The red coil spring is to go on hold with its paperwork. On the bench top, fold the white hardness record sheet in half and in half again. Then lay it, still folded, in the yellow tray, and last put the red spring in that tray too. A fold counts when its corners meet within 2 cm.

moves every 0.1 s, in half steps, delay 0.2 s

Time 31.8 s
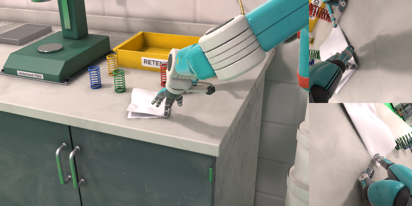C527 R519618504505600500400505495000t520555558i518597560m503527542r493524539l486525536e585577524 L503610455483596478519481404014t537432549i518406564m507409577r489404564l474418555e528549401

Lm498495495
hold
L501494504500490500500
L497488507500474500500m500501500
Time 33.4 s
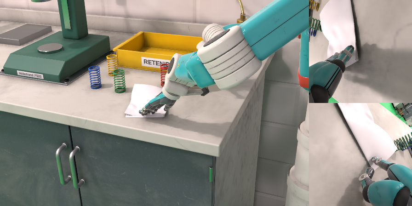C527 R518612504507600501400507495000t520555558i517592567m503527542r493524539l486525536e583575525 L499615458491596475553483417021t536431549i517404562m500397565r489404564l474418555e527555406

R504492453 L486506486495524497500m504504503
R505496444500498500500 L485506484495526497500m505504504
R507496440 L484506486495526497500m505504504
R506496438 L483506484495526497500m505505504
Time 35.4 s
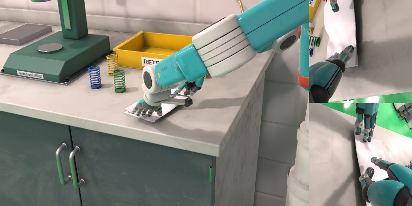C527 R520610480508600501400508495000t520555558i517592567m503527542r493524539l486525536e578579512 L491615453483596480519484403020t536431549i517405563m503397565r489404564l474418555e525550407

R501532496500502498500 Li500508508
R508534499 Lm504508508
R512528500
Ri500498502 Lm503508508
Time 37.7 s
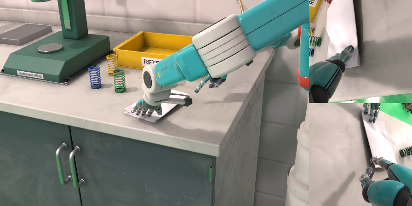C527 R536608488514599501401514497000t520555558i517592567m503527542r493524539l486525536e590580522 L491615454482597481519484403019t536431549i517406565m503398567r489404564l474418555e525550406

hold
R500504500
R498520500 Li502504504m502511510
R494534503
R485534508 Li502503504
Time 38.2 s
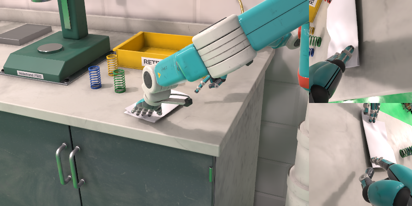C527 R536608488514599501401514497000t520555558i517592567m503527542r493524539l486525536e590580521 L491615453482597481519484403020t536431549i517406564m503398567r489404564l474418555e525550406

R474524514
R464510518
R460500519
R460496519 Li502503503
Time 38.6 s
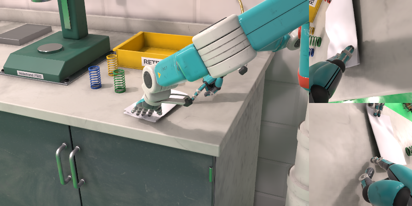C527 R532615490514599501401514497000t520555558i517592567m503527542r493524539l486525536e588580521 L491615454482597481519484403020t536431549i518405564m503398567r489404564l474418555e525550406

R463496522
R463496522 Lm502511510
R469498521
R484498513 Li501504503m502512511
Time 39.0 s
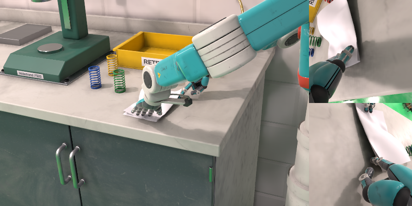C527 R522614495514599501401514497000t520555558i517592568m503527542r493524539l486525536e582578520 L491615454482597481519484403020t536431549i518405564m503398567r489404564l474418555e525550406

hold
hold
hold
R499490496
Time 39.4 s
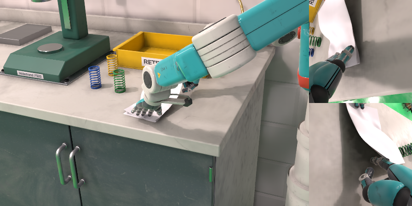C527 R520614496514599501401514497000t520555558i517592568m503527542r493524539l486525536e581577521 L491615454482597481519484403019t536431549i518406564m503398567r489404564l474418555e525550406

R495480493 Li501503504
R490470489500496500500
R487464484500492500500 Li500503504
R482464477500492500500 Lm502513512
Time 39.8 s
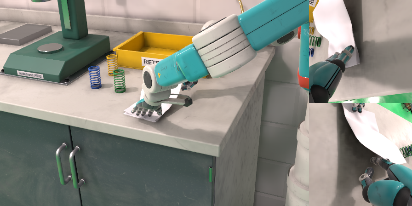C527 R518610495514599501401514495000t520555558i517592568m503527542r493524539l486525536e579576520 L491615454482597481519484403020t536431549i518406564m503398567r489404564l474418555e525550406

R477468471500494500500
R476478465500496500500
R476486461
R477496461
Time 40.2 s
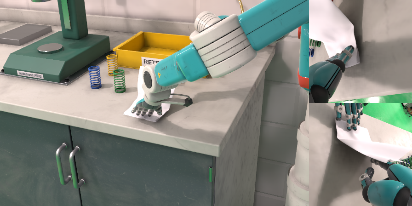C527 R514604489514599501401514491000t520555558i517592568m503527542r493524539l486525536e573574517 L491615454482597481519484403020t536431549i518406564m503398567r489404564l474418555e525550406

R478502463 Li500503503
R483506470
R489508480
R494506489
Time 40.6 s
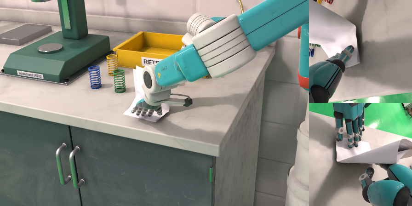C527 R509604482514599501401514491000t520555558i517592568m503527542r493524539l486525536e568572510 L491615454482597481518484403020t536431549i518406564m503398567r489404564l474418555e525550406

Li500502503
hold
hold
Li500502502
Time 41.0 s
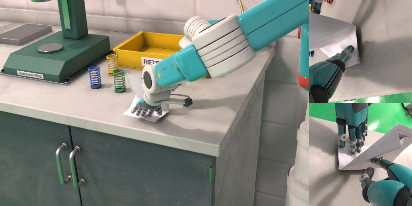C527 R508605480514599501401514491000t520555558i517592567m503527542r493524539l486525536e567572509 L491615453482597481518484403020t536431549i518405564m503398567r489404564l474418555e525550406

hold
Li500501501
Li500502501
R510496511
R520490525
R529492540 Li500502501
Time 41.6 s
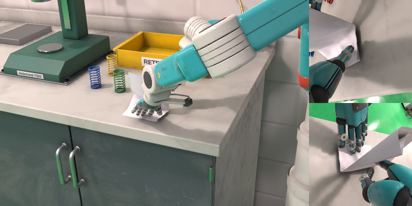C527 R508605481514599501401514491000t520555558i517592567m503527542r493524539l486525536e567572509 L491615453482597481518484403020t536431549i518405564m502398567r489404564l474418555e525550406

R534502547 Li500502501
R538514549 Li500501500m503514511
R536526545e539506538 Li500501499
R530536538 Li500500498
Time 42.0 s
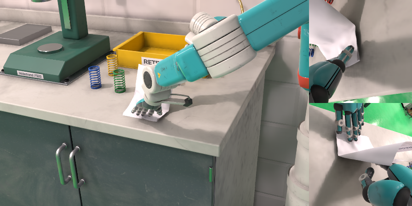C527 R514605488514599501401514491000t520555558i517592568m503527542r493524539l486525536e574575517 L491615454482597481518484403020t536431549i518406564m502398567r489404564l474418555e525550406

R525540528 Li500499497m504514511
R517530518 Li500499496m504515511
R507514507 Li501498495m504514511
Li501498495m504515512
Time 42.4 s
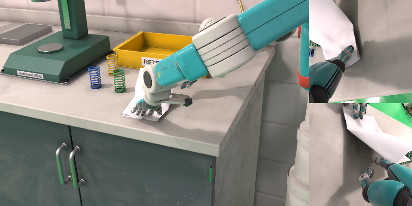C527 R520613496514599501401514491000t520555558i517592568m503527542r493524539l486525536e580576522 L491615454482597481519484403020t536431549i518404563m502399566r489404564l474418555e525550406

Li500499500m504514512
Li499502504
L504502497m504514513
L504484497
